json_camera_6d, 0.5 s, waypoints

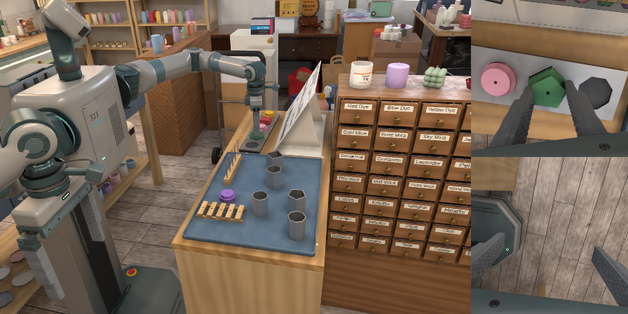R -290 193 651, 5 86 50, -18 50 -85, 128. L 91 -113 1515, 6 86 50, -1 50 -86, 45. Camera 715, -6 -86 -50
{"right": {"position": [-0.290, 0.193, 0.651], "rotation": [0.982, 0.045, -0.183, -0.181, 0.502, -0.846], "gripper": 0.128}, "left": {"position": [0.091, -0.113, 1.515], "rotation": [0.998, -0.048, -0.036, -0.007, 0.502, -0.865], "gripper": 0.045}}

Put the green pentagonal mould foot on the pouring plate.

{"right": {"position": [-0.290, 0.192, 0.651], "rotation": [0.982, 0.044, -0.183, -0.180, 0.501, -0.846], "gripper": 0.128}, "left": {"position": [0.091, -0.104, 1.520], "rotation": [0.998, -0.049, -0.037, -0.007, 0.502, -0.865], "gripper": 0.035}}
